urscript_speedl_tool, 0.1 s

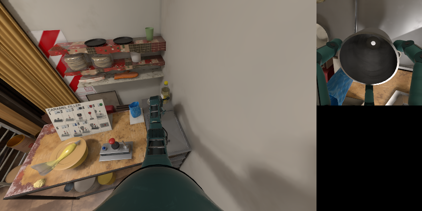R -2 715 596, 3 99 17, -16 17 -97, 106, tips 0 -65 153, 51 29 153, -52 30 153. Base. Head 0 48. Camera 1733, 0 74 67, 100 0 0

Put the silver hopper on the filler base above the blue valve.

speedl(in_tool([0.000, 0.000, 0.000, 0.00, 0.00, 0.00]), a=5)
rq_move(98)
set_thumb([0.000, 0.000, 0.000])
set_index([0.000, 0.000, 0.000])
set_middle([0.000, 0.000, 0.000])
set_base([0.000, 0.000, 0.00])
set_head([0.00, 0.00])
